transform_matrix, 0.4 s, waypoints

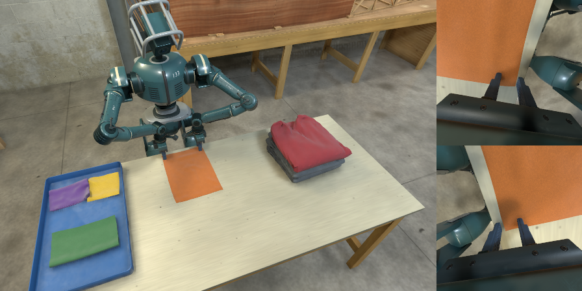R 216 -84 813, 2 0 -100, 100 -1 2, 34. L 216 131 813, 1 0 -100, -100 0 -1, 34. Base. Camera 1325 -137 1938, -67 24 -70, 33 94 0
right matrix: 0.006 1.000 0.015 0.216 1.000 -0.006 0.000 -0.084 0.000 0.015 -1.000 0.813; gripper: 0.034
left matrix: -0.004 -1.000 0.012 0.216 -1.000 0.004 0.002 0.131 -0.002 -0.012 -1.000 0.813; gripper: 0.034
base: 0.000 0.000 0.000

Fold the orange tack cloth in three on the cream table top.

right matrix: 0.005 1.000 0.012 0.218 1.000 -0.005 0.003 -0.085 0.003 0.012 -1.000 0.811; gripper: 0.027
left matrix: -0.005 -1.000 0.009 0.218 -1.000 0.005 -0.005 0.131 0.005 -0.009 -1.000 0.811; gripper: 0.022
